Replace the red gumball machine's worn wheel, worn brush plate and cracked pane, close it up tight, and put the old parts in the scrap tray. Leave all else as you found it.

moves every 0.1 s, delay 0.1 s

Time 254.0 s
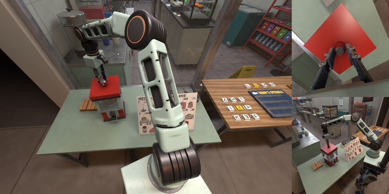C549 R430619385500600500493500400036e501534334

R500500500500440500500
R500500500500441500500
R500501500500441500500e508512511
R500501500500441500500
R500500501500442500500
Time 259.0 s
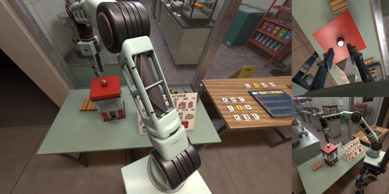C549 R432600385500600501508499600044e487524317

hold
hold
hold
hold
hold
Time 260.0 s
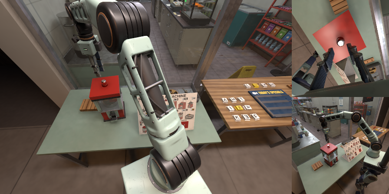C549 R432600385500600500508500600044e487524317

done
